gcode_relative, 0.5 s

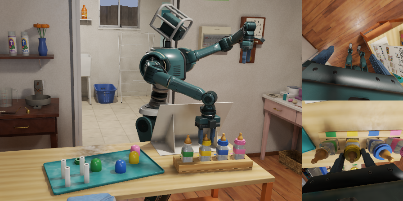R 488 -494 140, 0 0 -100, 63 78 0, 51. L 494 176 458, 0 0 -100, 0 -100 0, 110. Base. Camera 915 -1865 689, -46 86 -25, 88 48 3

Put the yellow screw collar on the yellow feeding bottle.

T1 G91 G1 X-0.9 Y0.4 Z-1.2 A-0.1 B-0.1 C-59.9 S41.3
